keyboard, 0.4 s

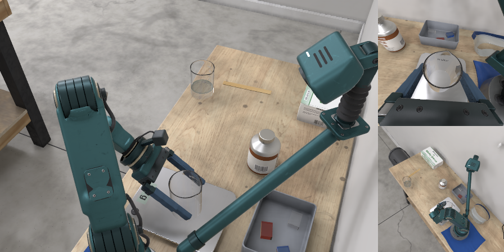R -4 704 467, 72 64 -26, -34 0 -94, 80. Camera 773, -1 72 69, 100 2 0

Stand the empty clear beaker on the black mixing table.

-
